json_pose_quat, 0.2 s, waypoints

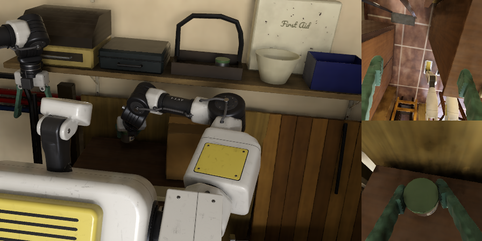R 739 5 79, 70 27 -67, 36 -93 0, 47. L 593 291 188, 0 0 -100, 0 -100 0, 124. Camera -475 -285 743, 90 6 -44, 10 -99 6
{"right": {"position": [0.739, 0.005, 0.079], "rotation": [0.075, -0.897, -0.169, -0.402], "gripper": 0.047}, "left": {"position": [0.593, 0.291, 0.188], "rotation": [0.000, 1.000, 0.000, 0.000], "gripper": 0.124}}

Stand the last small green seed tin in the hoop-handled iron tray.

{"right": {"position": [0.689, -0.036, 0.153], "rotation": [0.072, -0.899, -0.166, -0.400], "gripper": 0.037}, "left": {"position": [0.592, 0.291, 0.188]}}
